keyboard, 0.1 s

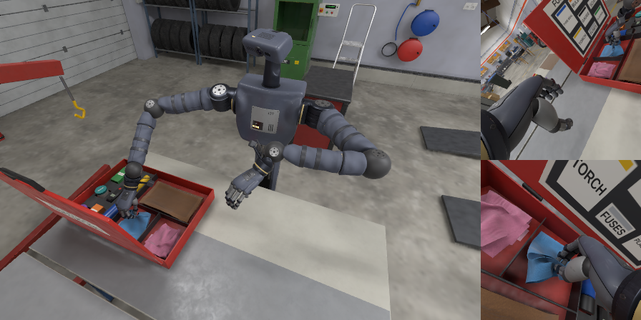R -499 913 619, 1 100 1, -39 2 -92, 1, tips 16 41 123, 21 57 125, 4 58 125, -13 54 122, -27 55 110. L -2 665 523, -15 98 -10, 83 18 52, 59, tips 15 -10 124, 21 -84 125, 4 -84 125, -13 -85 122, -28 -87 109. Base. Camera 982, 1 67 74, 100 -1 0

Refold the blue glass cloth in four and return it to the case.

R> r2 x1
